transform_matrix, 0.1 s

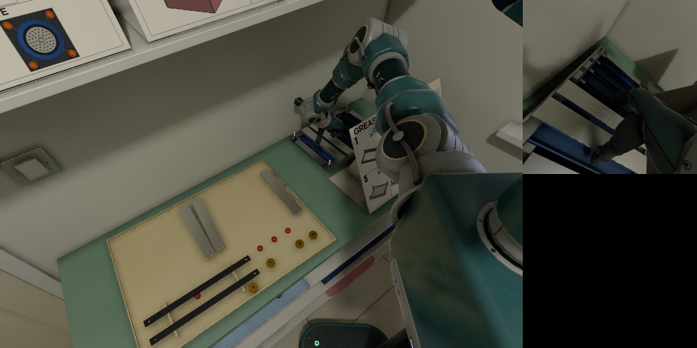R 83 -723 883, 0 0 -100, -80 -61 0, 92, tips 15 -7 124, 24 100 125, 6 100 125, -10 40 66, -22 39 59. Base. Camera 259 112 1649, 8 -65 -76, -100 -4 -7
matrix: 0.606 -0.795 -0.001 0.083 -0.795 -0.606 0.004 -0.723 -0.004 -0.002 -1.000 0.883; gripper: 0.092; thumb: 0.015 -0.007 0.124; index: 0.024 0.100 0.125; middle: 0.006 0.100 0.125; ring: -0.010 0.040 0.066; little: -0.022 0.039 0.059
base: 0.000 0.000 0.000

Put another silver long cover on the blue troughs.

matrix: 0.606 -0.795 -0.002 0.083 -0.795 -0.606 0.004 -0.722 -0.004 -0.001 -1.000 0.886; thumb: 0.015 -0.007 0.125; middle: 0.006 0.100 0.126; ring: -0.010 0.040 0.065; little: -0.021 0.039 0.059
